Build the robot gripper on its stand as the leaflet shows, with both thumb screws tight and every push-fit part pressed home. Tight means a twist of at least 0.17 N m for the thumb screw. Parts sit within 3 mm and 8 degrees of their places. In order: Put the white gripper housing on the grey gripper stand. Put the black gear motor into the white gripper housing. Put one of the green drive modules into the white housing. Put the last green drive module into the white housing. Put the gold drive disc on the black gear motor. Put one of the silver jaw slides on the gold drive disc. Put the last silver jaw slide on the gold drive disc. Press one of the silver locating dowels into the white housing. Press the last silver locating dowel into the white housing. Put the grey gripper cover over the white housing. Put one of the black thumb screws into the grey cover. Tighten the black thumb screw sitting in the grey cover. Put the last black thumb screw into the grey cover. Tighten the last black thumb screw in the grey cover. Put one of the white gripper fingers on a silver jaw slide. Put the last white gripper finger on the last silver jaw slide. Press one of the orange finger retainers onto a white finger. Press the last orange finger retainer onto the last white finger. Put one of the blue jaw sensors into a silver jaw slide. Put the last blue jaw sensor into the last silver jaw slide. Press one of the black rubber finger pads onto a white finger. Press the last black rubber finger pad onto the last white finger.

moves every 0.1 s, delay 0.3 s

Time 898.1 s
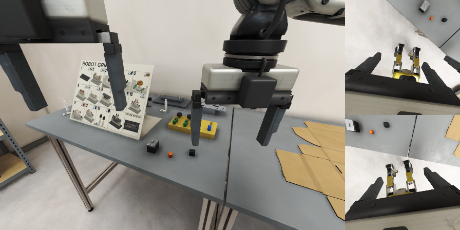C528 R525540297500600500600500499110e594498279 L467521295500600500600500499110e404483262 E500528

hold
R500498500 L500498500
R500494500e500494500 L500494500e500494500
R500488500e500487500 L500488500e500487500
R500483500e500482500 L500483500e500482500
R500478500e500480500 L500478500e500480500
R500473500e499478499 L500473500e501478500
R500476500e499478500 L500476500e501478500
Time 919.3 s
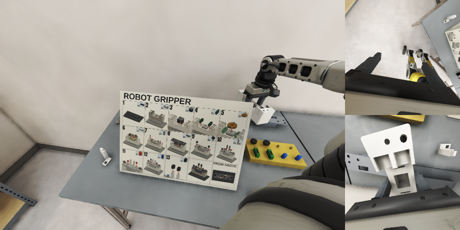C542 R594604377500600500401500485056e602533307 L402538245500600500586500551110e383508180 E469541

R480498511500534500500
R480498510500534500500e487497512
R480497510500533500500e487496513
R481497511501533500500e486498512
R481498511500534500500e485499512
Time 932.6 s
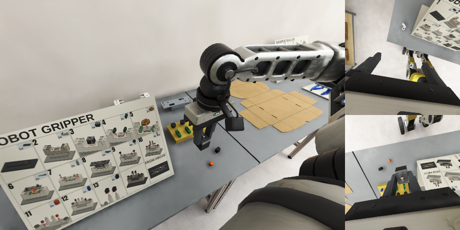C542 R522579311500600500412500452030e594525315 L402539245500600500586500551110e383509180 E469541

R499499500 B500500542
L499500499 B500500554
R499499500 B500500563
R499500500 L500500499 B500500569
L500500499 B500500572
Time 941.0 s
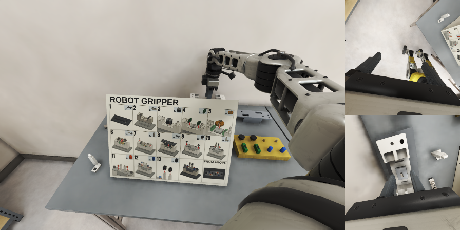C542 R548602399499600500490500400040e567536330 L402539245500600500586500551110e383509180 E469541

R529508449
R531513445499500500500
R531514445
R531514445
R531514445499500500500
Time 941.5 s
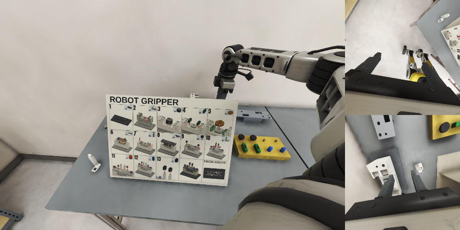C542 R559597379499600501490501400046e594532316 L402539245500600500586500551110e383509180 E469541

R531514445e529500450 Le500500499
R530514446e524501448
R526514453e517501453
R522514460
R515514473
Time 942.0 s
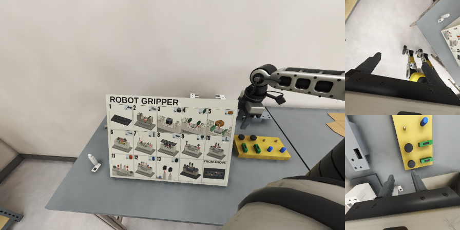C542 R576604349500600501490501400046e614532290 L402539245500600500586500551110e383509180 E469541

R509514485
R504509494
R501504498
hold
hold
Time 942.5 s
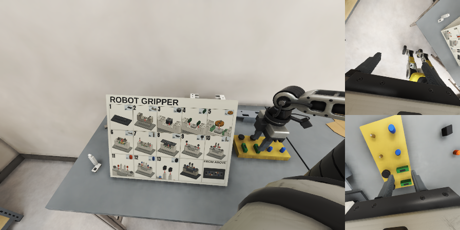C541 R586612331500600501491500400046e619532272 L402539245500600500586500551110e383509180 E469541

R501505501
R502511501
R502512500
R501510500
R500508500
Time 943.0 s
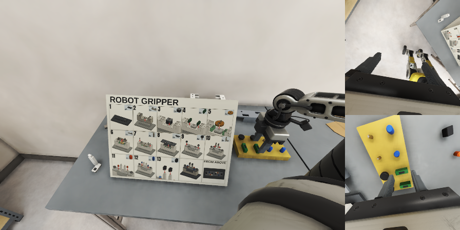C541 R586614330500600500490500400046e619531272 L402539245500600500586500551110e383509180 E469541

R500506500
hold
hold
R500500500500499499460
R500500500500499499460
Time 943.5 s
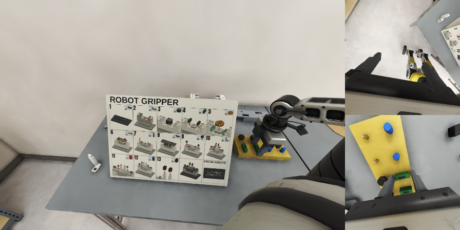C542 R587619330500600500490500400046e619531274 L402539245500600500586500551110e383509180 E469541

R500500500500500500465
hold
hold
hold
R500492500
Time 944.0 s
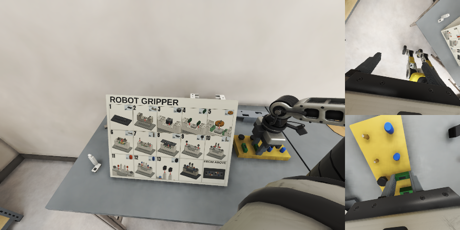C542 R587619330500600500491500400035e619531275 L402539245500600500586500551110e383509180 E469541

R499483502
R494477511
R489474522
R483477537e490505530
R478481548e485506543
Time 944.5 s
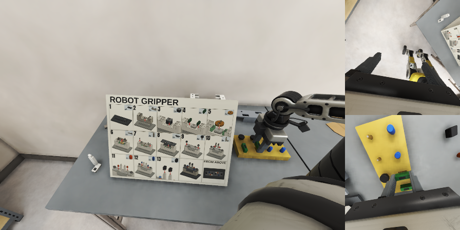C541 R586614331500600500491500400035e619531273 L402539245500600500586500551110e383509180 E469541

R476483553
R475483554
R475483553
R475483553
R475484554
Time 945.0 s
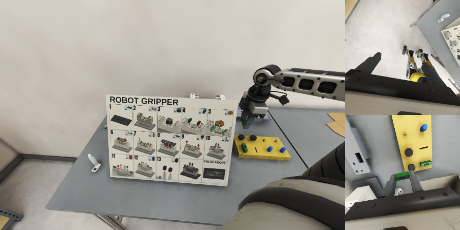C542 R576603354500600499491499400035e613533291 L402539245500600500586500551110e383509180 E469541

R475486553
R476491552e451497539
R479499549e447498536
R484512537
R489523525
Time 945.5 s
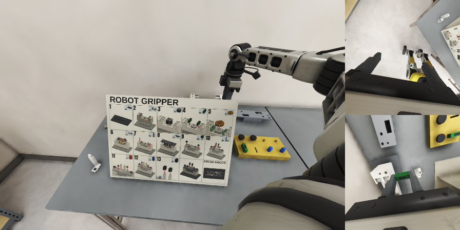C542 R562595383500600499491499400035e594532316 L402539245500600500586500551110e383509180 E469541

R495525514
R500519506
R501510501
R501503500
R501501500
